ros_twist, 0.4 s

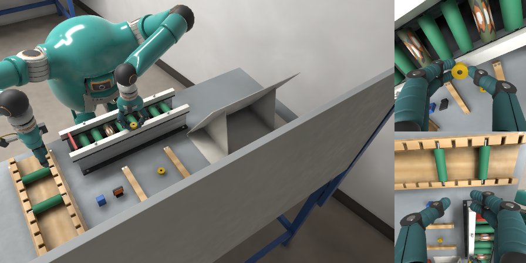R 482 -332 184, 1 0 -100, -100 0 -1, 32, tips 0 -25 145, 12 24 146, -12 24 146. L 452 -10 128, -1 0 -100, 48 88 0, 19, tips 0 20 145, 12 -16 146, -12 -17 146. Base. Camera 1207 -290 984, -52 40 -75, 56 82 5

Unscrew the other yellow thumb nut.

right_twist: {linear: {x: 0.000, y: 0.000, z: 0.000}, angular: {x: 0.00, y: 0.00, z: 0.00}}
right_gripper: {position: 0.032}
right_thumb: {thumb_x: 0.000, thumb_y: 0.000, thumb_z: 0.000}
right_index: {index_x: 0.000, index_y: 0.000, index_z: 0.000}
right_middle: {middle_x: 0.000, middle_y: 0.000, middle_z: 0.000}
left_twist: {linear: {x: 0.000, y: 0.000, z: 0.001}, angular: {x: 0.00, y: 0.00, z: -0.42}}
left_gripper: {position: 0.029}
left_thumb: {thumb_x: 0.000, thumb_y: 0.019, thumb_z: 0.003}
left_index: {index_x: 0.000, index_y: -0.018, index_z: 0.002}
left_middle: {middle_x: 0.000, middle_y: -0.016, middle_z: 0.002}
cmd_vel: {linear: {x: 0.000, y: 0.000}, angular: {z: 0.000}}
